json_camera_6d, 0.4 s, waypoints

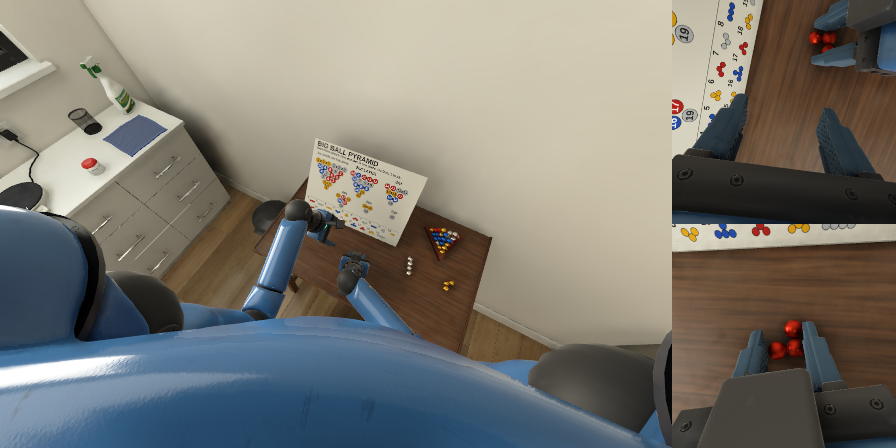R 80 125 933, 18 -20 96, 96 24 -13, 37. L -5 33 872, 44 29 85, -36 92 -13, 68. Base. Head 9 62. Camera 903, 0 -47 -88
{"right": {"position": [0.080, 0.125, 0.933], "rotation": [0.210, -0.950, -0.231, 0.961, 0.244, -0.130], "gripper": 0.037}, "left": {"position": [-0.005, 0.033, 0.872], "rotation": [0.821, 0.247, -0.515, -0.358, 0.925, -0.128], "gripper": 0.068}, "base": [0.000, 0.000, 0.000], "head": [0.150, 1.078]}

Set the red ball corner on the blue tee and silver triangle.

{"right": {"position": [0.098, 0.106, 0.890], "rotation": [0.280, -0.939, -0.197, 0.947, 0.304, -0.104], "gripper": 0.027}, "left": {"position": [-0.005, 0.033, 0.872], "rotation": [0.821, 0.247, -0.514, -0.358, 0.925, -0.128], "gripper": 0.068}, "base": [0.000, 0.000, 0.000], "head": [0.151, 1.078]}
